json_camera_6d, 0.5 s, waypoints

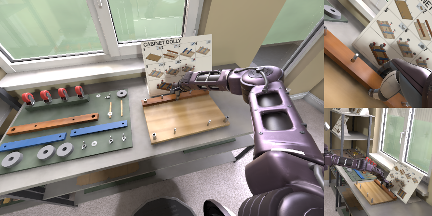R 77 -66 749, -2 66 75, -28 -72 63, 35, tips 13 16 104, 17 63 105, 4 63 105, -10 63 103, -23 59 92. Base. Head -15 49. Camera 556, 0 -66 -75
{"arm": {"position": [0.077, -0.066, 0.749], "rotation": [-0.959, 0.197, -0.204, -0.283, -0.721, 0.633], "gripper": 0.035, "thumb": [0.013, 0.016, 0.104], "index": [0.017, 0.063, 0.105], "middle": [0.004, 0.063, 0.105], "ring": [-0.010, 0.063, 0.103], "little": [-0.023, 0.059, 0.092]}, "base": [0.000, 0.000, 0.000], "head": [-0.261, 0.854]}

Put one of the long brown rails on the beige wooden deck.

{"arm": {"position": [0.076, -0.066, 0.749], "rotation": [-0.959, 0.197, -0.205, -0.283, -0.719, 0.634], "gripper": 0.051, "thumb": [0.013, 0.006, 0.104], "index": [0.018, 0.074, 0.105], "middle": [0.004, 0.073, 0.105], "ring": [-0.010, 0.072, 0.103], "little": [-0.024, 0.072, 0.092]}, "base": [0.000, 0.000, 0.000], "head": [-0.259, 0.854]}
